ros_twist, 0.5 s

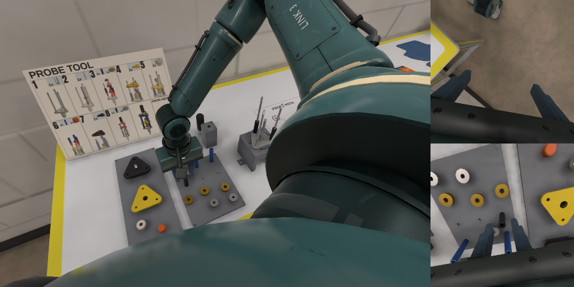R 376 -215 869, 0 0 -100, 34 94 0, 32. L 278 361 982, 0 -1 -100, -29 96 0, 110. Base. Head -45 49. Camera 85 -55 1367, 47 -47 -75, -70 -71 0

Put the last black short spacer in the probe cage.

right_twist: {linear: {x: -0.001, y: -0.001, z: -0.004}, angular: {x: 0.00, y: 0.00, z: 0.00}}
right_gripper: {position: 0.032}
left_twist: {linear: {x: 0.000, y: 0.000, z: -0.002}, angular: {x: 0.00, y: 0.00, z: 0.00}}
left_gripper: {position: 0.110}
cmd_vel: {linear: {x: 0.000, y: 0.000}, angular: {z: 0.000}}
head: {pan: 0.00, tilt: 0.00}
